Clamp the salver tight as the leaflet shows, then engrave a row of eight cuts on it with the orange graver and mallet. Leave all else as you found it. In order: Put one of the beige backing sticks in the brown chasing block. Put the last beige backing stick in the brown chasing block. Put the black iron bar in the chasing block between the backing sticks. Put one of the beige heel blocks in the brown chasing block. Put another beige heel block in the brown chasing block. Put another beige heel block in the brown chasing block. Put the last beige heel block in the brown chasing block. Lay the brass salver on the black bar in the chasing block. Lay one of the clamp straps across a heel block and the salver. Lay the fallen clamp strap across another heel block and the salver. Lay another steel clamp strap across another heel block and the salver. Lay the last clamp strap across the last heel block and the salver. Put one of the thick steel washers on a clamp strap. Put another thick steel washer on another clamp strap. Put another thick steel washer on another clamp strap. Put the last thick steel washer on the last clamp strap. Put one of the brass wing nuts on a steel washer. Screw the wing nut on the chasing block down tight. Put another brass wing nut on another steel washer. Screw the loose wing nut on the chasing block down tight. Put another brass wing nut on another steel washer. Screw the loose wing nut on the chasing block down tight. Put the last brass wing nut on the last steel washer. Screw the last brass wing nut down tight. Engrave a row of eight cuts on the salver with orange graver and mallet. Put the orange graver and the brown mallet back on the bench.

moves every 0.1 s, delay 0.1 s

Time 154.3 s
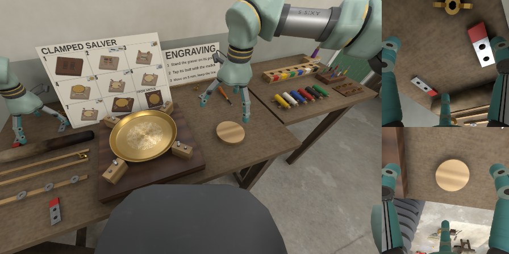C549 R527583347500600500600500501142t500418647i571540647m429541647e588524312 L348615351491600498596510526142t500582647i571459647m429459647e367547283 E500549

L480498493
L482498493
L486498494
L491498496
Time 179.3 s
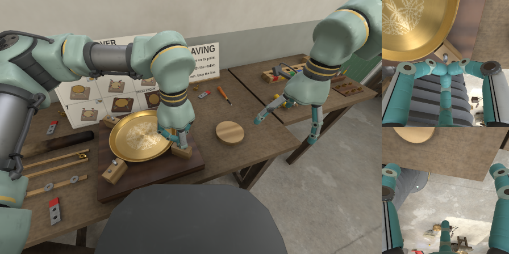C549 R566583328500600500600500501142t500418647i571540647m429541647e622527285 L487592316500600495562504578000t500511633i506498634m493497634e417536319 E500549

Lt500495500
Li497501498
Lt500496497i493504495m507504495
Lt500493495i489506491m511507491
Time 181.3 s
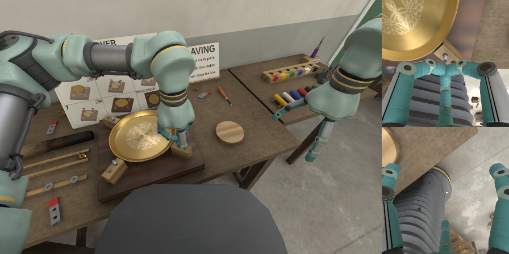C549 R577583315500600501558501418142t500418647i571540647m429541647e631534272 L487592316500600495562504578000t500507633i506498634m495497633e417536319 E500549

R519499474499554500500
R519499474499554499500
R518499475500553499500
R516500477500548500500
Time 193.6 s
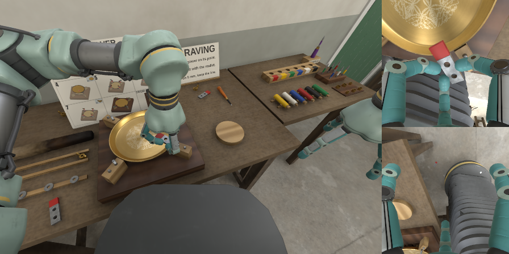C549 R587584302500600500463500407142t500418647i571540647m429541647e638541257 L485590310492600496546507588021t500525633i513491631m488491631e422534320 E500549

L520505492
L508502496
L502500498t500489493m503510495
hold
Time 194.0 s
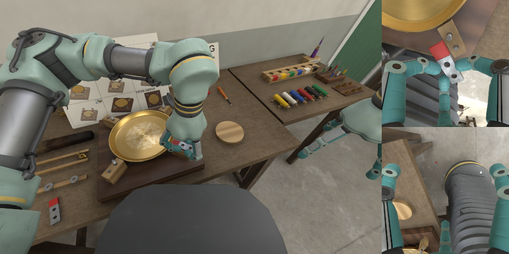C549 R587583302500600500463500407142t500418647i571540647m429541647e638540257 L492592307492600496542507591021t500525633i513491631m488491631e428536321 E500549

hold
hold
hold
L498499499
L497499499
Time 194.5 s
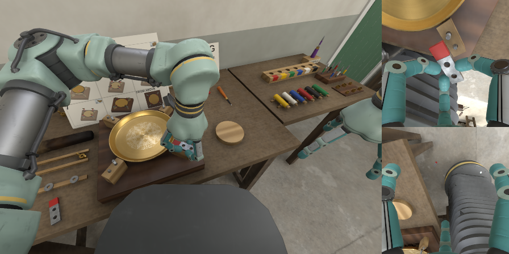C549 R587583302500600500463500407142t500418647i571540647m429541647e638541257 L492592307492600496542507591021t500525632i513491631m488491631e428536321 E500549

hold
hold
hold
L494499505500499501500
L490500512500497501500
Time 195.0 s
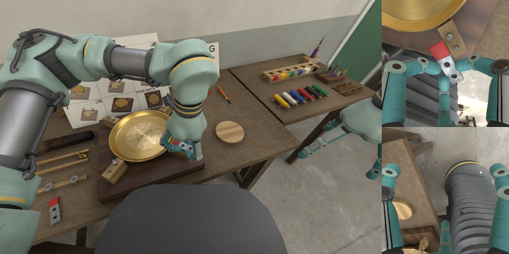C549 R587583302500600500463500407142t500418647i571540647m429541647e638541257 L492592307492600496542507591021t500525632i513491631m488491631e427536321 E500549

L487501518501496501500
L487501519501496501500
L490502513501497501500
L494502506
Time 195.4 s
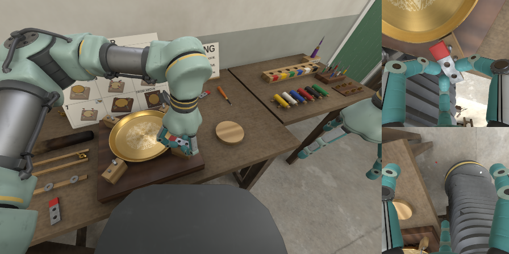C549 R587583302500600500463500407142t500418647i571540647m429541647e638541257 L488593313491599496538508592021t500525632i513491631m488491631e423535320 E500549

L498503501
L499504500
hold
L499503500
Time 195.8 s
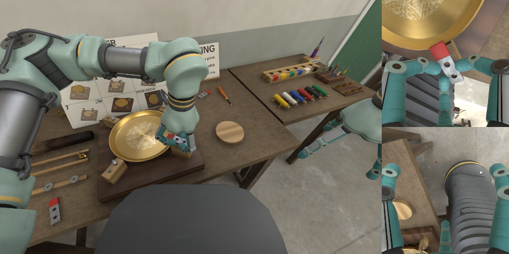C549 R587583302500600500463500407142t500418647i571540647m429541647e638541257 L488594314491599496537507593021t500525632i513491631m488491631e423536321 E500549

L499502499
L499501498
L500500498
L500500499
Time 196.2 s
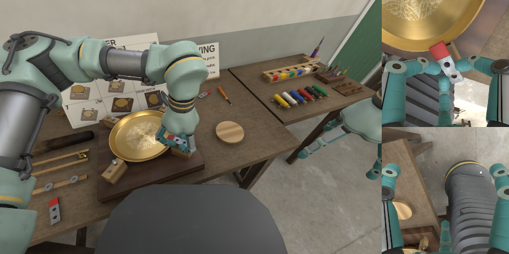C549 R587583302500600500463500407142t500418647i571540647m429541647e638541257 L488595314491599496537507593021t500525632i513491631m488491631e423537321 E500549

L500501499
L499502499
hold
hold
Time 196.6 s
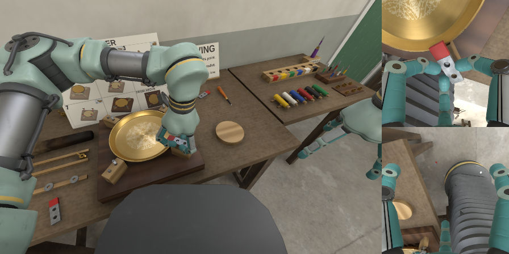C549 R587583302500600500463500407142t500418647i571540647m429541647e638541257 L488596314491599496537507593021t500525632i513491631m488491631e423537321 E500549

hold
L499499499
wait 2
L499502499
L499505499
L499508499500501501500
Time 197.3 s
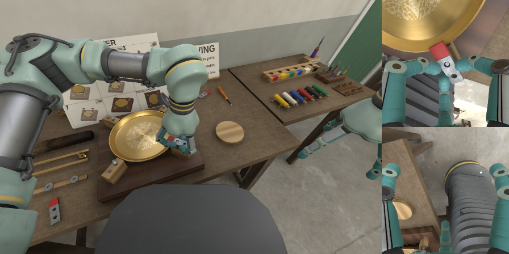C549 R587583302500600500463500407142t500418647i571540647m429541647e638541257 L488597314491599496537507593021t500525632i513491631m488491631e423538321 E500549

L499508499
L499506499
hold
hold
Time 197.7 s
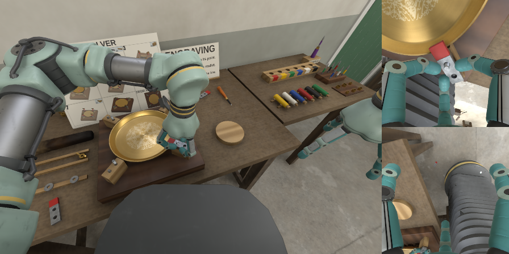C549 R587583302500600500463500407142t500418647i571540647m429541647e638541257 L488600314490599496538508592021t500525632i513491631m488491631e424539321 E500549

hold
hold
R492495506500498500500 L499499499t500494497i500503499m502504498
R483490514500495500500e491486523 Lt500501500i499500500m501500500
R471483526500492500500 Lt500502500i501499500m499499500
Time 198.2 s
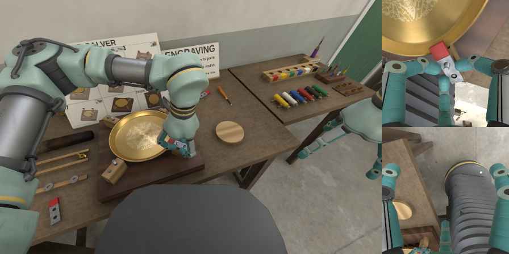C549 R586583303500600500464500407142t500418647i571540647m429541647e637539260 L488600314490599496538508592021t500525632i513491631m488491632e423539321 E500549

R461477535500489500500 L499497499t500503500i503499500m497499500
R455474540500487500500 L498487499t500504500i504498500m495498500
R452472543500487500500 L495475500500501499500t500507500i510495500m489495500
R452472543500487500500 L479467505500507498500t500503500i509495501m490496501
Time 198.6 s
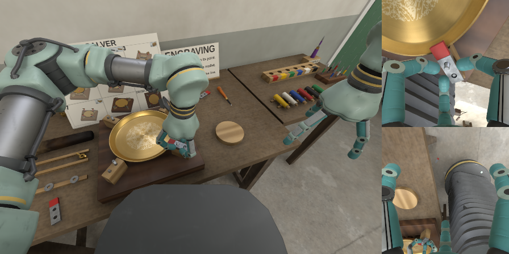C549 R574576315500600500476500403142t500418647i571540647m429541647e628530277 L487598314490599496538508592028t500529633i516490631m485489632e423537321 E500549

R453473541500487500500 L460466512501513497500t500499500m492497501
R460477534501489500500 L441467518501520496500i504499501
R469482526501492500500 L430468521501523495500
R481489515501495500500 L425469522501525494500m499500500
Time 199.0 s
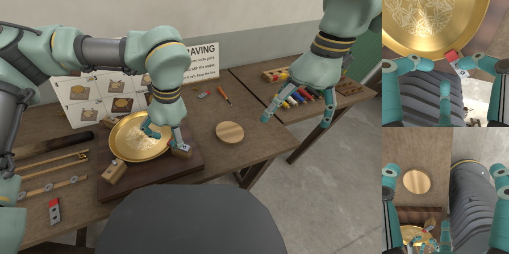C549 R559568328500600499489499401142t500418647i571540647m429541647e615523291 L475588319493600498552506585041t500529633i524486632m476486632e406529313 E500549

L427470522501525494500m499500500
R497497501 L437474519501522495500
L450479515500518497500
L469487509
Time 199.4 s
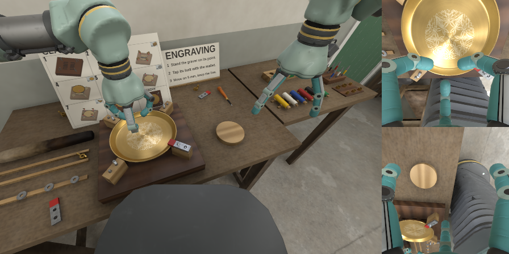C549 R556566331500600500493500400142t500418647i571540647m429541647e614522293 L452579326499600500573501569041t500529633i525486633m475485632e386524299 E500549

L485493505500506500500
hold
hold
hold
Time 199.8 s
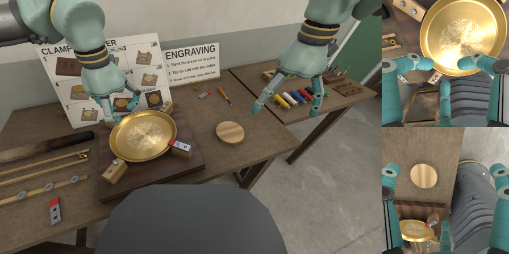C549 R556566331500600500493500400142t500418647i571540647m429541647e613522293 L446576328500600500578500563042t500529633i525486633m475485632e384524297 E500549

hold
L500499498
hold
R501499499
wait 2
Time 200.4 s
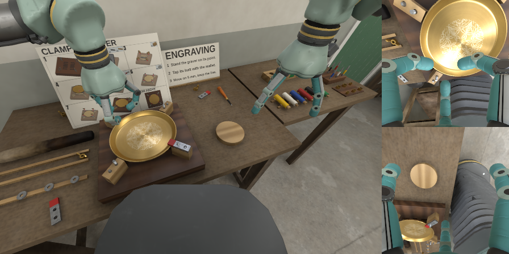C549 R557566331500600500493500400142t500418647i571540647m429541647e614522292 L446576328500600500578500563042t500529633i525486633m475485632e384524297 E500549

hold
hold
B500499498
B500495492
B500489484
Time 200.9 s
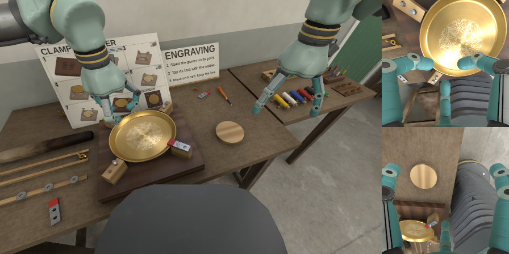C549 R557566331500600500493500400142t500418647i571540647m429541647e614522292 L447577328500600500578500563042t500529633i525486633m475485632e385524297 E500549

B499483476
B499477468
B498471459
B498466452
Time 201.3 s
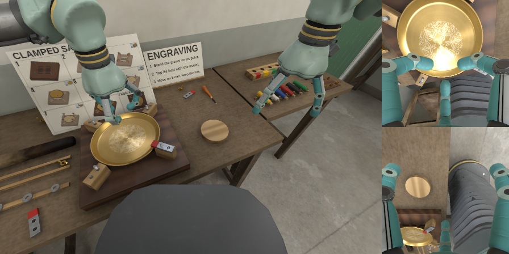C549 R557566331500600500493500400142t500418647i571540647m429541647e615522292 L447577328500600500578500563042t500529633i525486633m475485632e385524297 E500549

B497462446
B497458439
B496454433
B495451429
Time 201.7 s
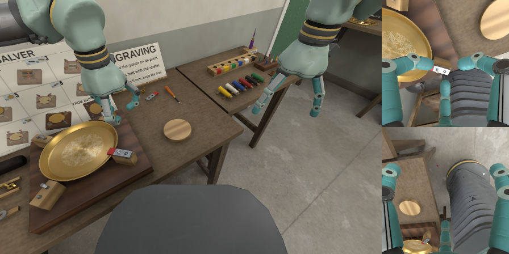C549 R557566331500600500493500400142t500418647i571540647m429541647e614522292 L447577328500600500578500563042t500529633i525486633m475485632e384524296 E500549

B495448425
B495445421
B495443419
B494442417
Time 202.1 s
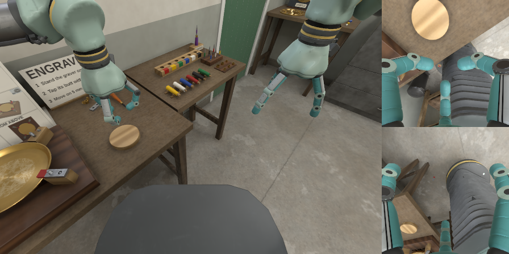C549 R557566331500600500493500400142t500418647i571540647m429541647e614522292 L447576328500600500578500563042t500529633i525486633m475485632e384524296 E500549

B494442416
B494442417
B494443418
B494444420
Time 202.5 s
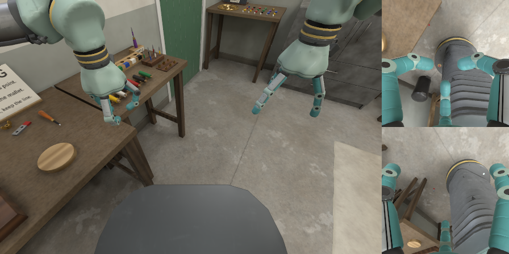C549 R557566330500600500493500400142t500418647i571540647m429541647e614522292 L446576328500600500578501563042t500529633i525486633m475485632e384524296 E500549

B495446422
B496449426
B496452430
B496455435
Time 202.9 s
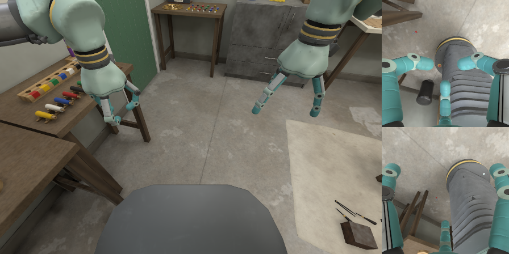C549 R557567331500600500493500400142t500418647i571540647m429541647e613522292 L446576328499600500578501563042t500529633i525486633m475485632e383524296 E500549

B497459441
B497464448
B498469455
B498474463
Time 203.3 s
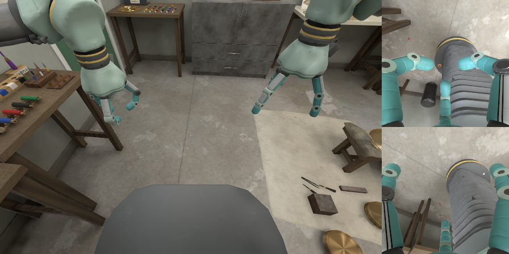C549 R556567331500600500493500400142t500418647i571540647m429541647e613522292 L446576328499600500578501563042t500529633i525486633m475485632e383524297 E500549

B499479471
B499485479
B500491487
hold
